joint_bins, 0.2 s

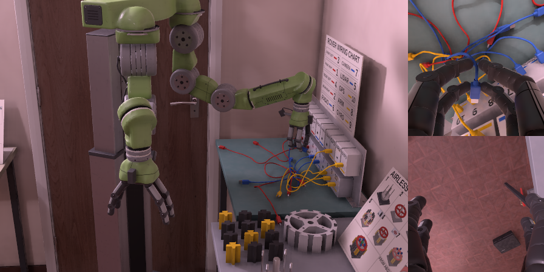R joints 63 5 83 29 110 160 43, 297 -618 265, 0 0 -100, 100 7 0, 126, tips 18 -74 147, 18 74 147, -18 74 147, -18 -74 147. L joints 8 -3 59 55 57 -144 -56, 529 258 143, 0 0 -100, 26 97 0, 5, tips 18 10 147, 18 -11 147, -18 -14 148, -18 14 148. Torso joints 803. Base. Camera 847 -1629 918, -33 87 -37, 93 36 1

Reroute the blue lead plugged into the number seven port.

128 128 128 128 128 128 128 255 128 128 128 128 128 128 128 128 128 128 128 128 126 123 134 131 136 118 110 5 128 128 128 128 129 128 128 130 127 128 127 127 128 128 128 128
